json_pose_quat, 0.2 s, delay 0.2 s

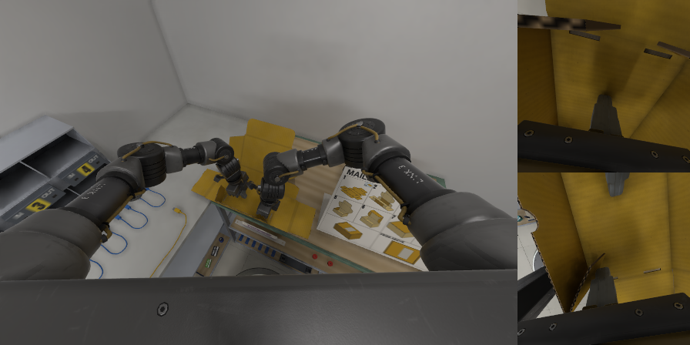R 417 -33 59, 5 9 -100, 91 -41 1, 0. L 509 60 26, -10 -23 -97, 91 -41 0, 0. Base. Head -1 54. Camera 120 -2 755, 58 -1 -81, -2 -100 0
{"right": {"position": [0.417, -0.033, 0.059], "rotation": [0.024, -0.839, -0.542, -0.044], "gripper": 0.000}, "left": {"position": [0.509, 0.060, 0.026], "rotation": [0.069, 0.834, 0.537, -0.105], "gripper": 0.000}, "base": [0.000, 0.000, 0.000], "head": [-0.020, 0.951]}

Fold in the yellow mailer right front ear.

{"right": {"position": [0.415, -0.023, 0.058], "rotation": [0.025, -0.839, -0.542, -0.044]}, "left": {"position": [0.509, 0.061, 0.019], "rotation": [0.068, 0.834, 0.537, -0.105]}}
